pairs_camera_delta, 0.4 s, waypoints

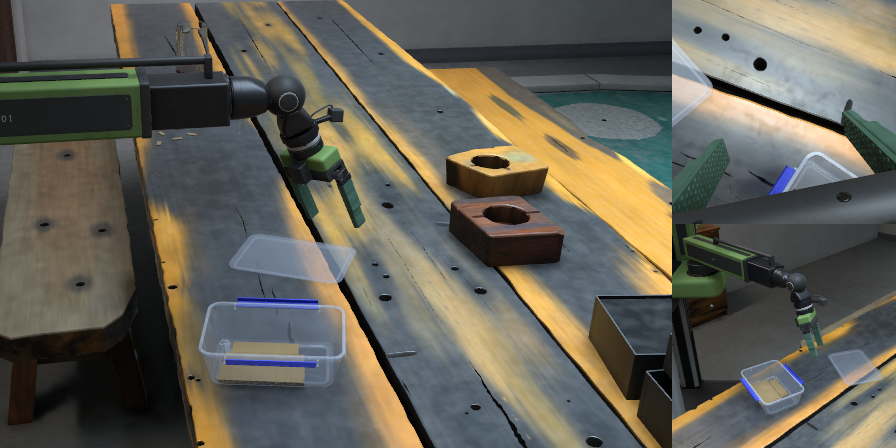R -3 -17 1757, 33 79 51, 72 14 -68, 110. Camera 969, 4 -90 -43

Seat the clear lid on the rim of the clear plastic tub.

position x=-38 y=-96 z=+145 rotation rx=+13.4 ry=+6.0 rz=-3.5
